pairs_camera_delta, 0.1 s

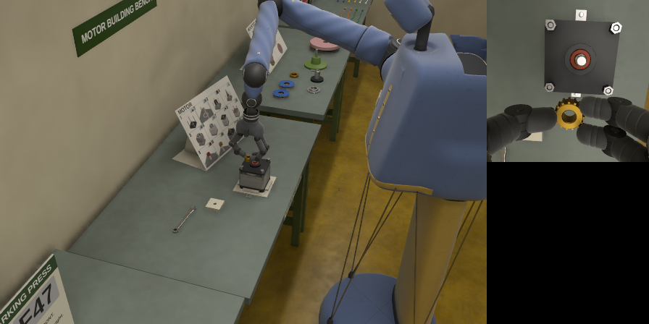R 19 -20 2058, -5 82 56, 94 22 -25, 20, tips 0 -22 159, 15 20 160, -15 20 160. Base. Camera 1319, 0 -83 -56

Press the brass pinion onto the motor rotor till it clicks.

position x=+16 y=-18 z=+20 rotation rx=+0.3 ry=+0.3 rz=-0.4 grip=-15 thumb thumb_x=+0 thumb_y=+15 thumb_z=-9 index index_x=+0 index_y=-13 index_z=-7 middle middle_x=+0 middle_y=-12 middle_z=-5 | base forward=+0 left=+0 turn_left=+0.0
